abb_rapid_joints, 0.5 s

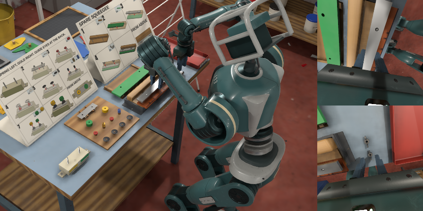R joints 102 51 -100 117 -83 86 -114, 399 -194 48, 0 0 -100, -2 -100 0, 30. L joints 132 4 -130 100 -47 56 156, 410 3 65, 1 0 -100, -100 1 -1, 29. Torso joints 305. Base. Camera -297 1146 1227, 37 -62 -69, -83 -56 5
T_ROB_R: MoveAbsJ [102.4,51.2,-99.7,117.2,-82.8,86.4,-113.7], vmax, fine, tool0;
T_ROB_R: g_MoveTo 29.7;
T_ROB_L: MoveAbsJ [131.8,3.6,-130.2,99.5,-46.6,56.1,155.9], vmax, fine, tool0;
T_ROB_L: g_MoveTo 29.2;
Set_torso [305.4];
Set_base [0.0,0.0,0.0];

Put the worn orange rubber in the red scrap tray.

T_ROB_R: MoveAbsJ [108.4,44.1,-98.0,114.6,-75.9,88.7,-85.1], vmax, fine, tool0;
T_ROB_R: g_MoveTo 63.7;
T_ROB_L: MoveAbsJ [137.7,16.5,-132.9,106.5,-47.7,60.2,149.7], vmax, fine, tool0;
T_ROB_L: g_MoveTo 0.0;
